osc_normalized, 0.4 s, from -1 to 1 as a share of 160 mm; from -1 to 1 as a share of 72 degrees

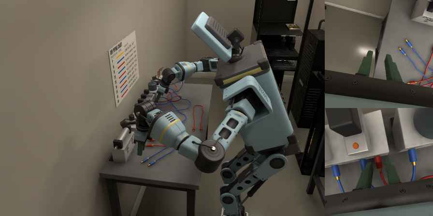R 606 -295 58, 42 1 -91, 2 -100 0, 28. L 486 446 187, 17 0 -99, 2 -100 0, 28. Base. Camera 148 1340 916, 22 -85 -48, -97 -23 -4

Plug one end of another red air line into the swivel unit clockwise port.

[-0.290, 0.201, 0.188, 0.000, -0.002, 0.169, 0.48, 0.000, 0.000, 0.000, 0.000, 0.000, 0.000, 0.49, 0.000, 0.000, 0.000]
